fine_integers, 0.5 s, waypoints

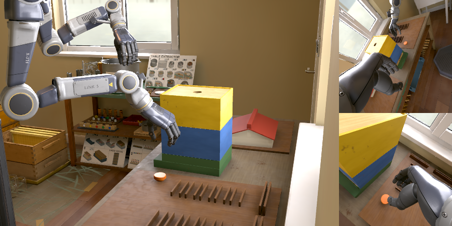R 449 -131 163, 3 33 -94, 92 -37 -10, 40, tips 15 19 124, 21 74 126, 4 74 125, -13 75 121, -27 77 109. L 401 314 349, 0 -1 -100, -23 97 -1, 33, tips 15 -23 125, 21 -71 125, 4 -71 125, -12 -71 121, -27 -73 109. Base. Camera 159 -1316 605, 25 93 -28, 96 -26 -2
44892,-13099,16266,-23872,-15815,-2995,3994,1482,1904,12404,2070,7401,12579,397,7396,12530,-1254,7492,12135,-2742,7703,10943,40111,31435,34865,-3618,31176,-96,3285,1493,-2312,12474,2095,-7074,12544,392,-7120,12548,-1222,-7140,12140,-2732,-7286,10944,0,0,0

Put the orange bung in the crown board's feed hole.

43581,-12343,6637,-21326,-23105,30,4036,1483,1886,12407,2067,7396,12581,402,7369,12463,-1249,7462,12107,-2745,7718,10943,40097,31438,34869,-3619,31184,-93,3257,1499,-2314,12478,2087,-7076,12471,395,-7126,12545,-1219,-7146,12137,-2740,-7301,10945,9,18,3
